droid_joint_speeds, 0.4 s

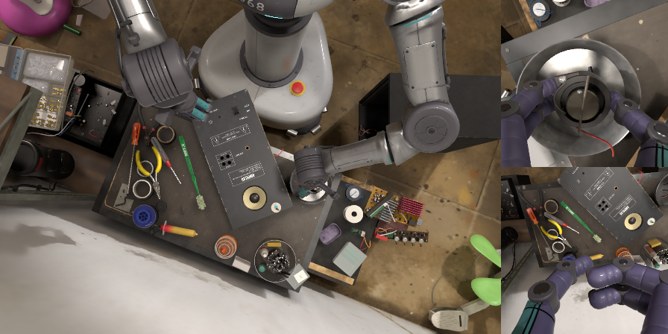R joints 151 3 38 90 -21 -69 -49, 322 -46 379, 0 0 -100, 0 100 0, 0, tips 0 0 96, 8 7 72, -8 7 72. L joints 59 44 84 93 51 74 36, 332 222 39, 11 23 -97, 91 -42 0, 30, tips 0 20 96, 8 -21 97, -8 -22 97. Torso joints 65. Camera 417 100 989, -8 -3 -100, -36 93 0

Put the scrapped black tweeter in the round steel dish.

[0.00, 0.00, 0.00, 0.00, 0.00, 0.00, 0.00, 1.00, 0.000, 0.000, 0.000, 0.000, 0.000, 0.000, 0.000, 0.000, 0.000, -0.02, -0.01, -0.01, -0.02, -0.02, -0.02, 0.01, 0.81, 0.000, 0.000, 0.000, 0.000, 0.000, 0.000, 0.000, 0.000, 0.000, 0.000]
